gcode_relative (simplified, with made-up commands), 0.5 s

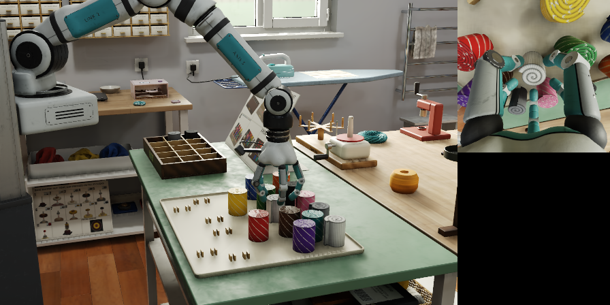R 514 -415 879, 0 1 -100, 99 -14 0, 62, tips 0 -39 147, 37 -12 147, 23 32 147, -23 32 147, -37 -12 147. Base. Camera -382 -1441 1396, 56 78 -28, 81 -59 -1

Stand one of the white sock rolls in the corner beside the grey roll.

G91 G1 X-0.5 Y-0.5 Z-7.8 A0.0 B0.0 C0.0 S60.3
M100 (thumb) 0.0 2.0 0.0
M100 (index) -2.1 1.2 0.1
M100 (middle) -1.6 -2.0 0.0
M100 (ring) 1.6 -2.0 0.0
M100 (little) 2.5 1.0 0.0
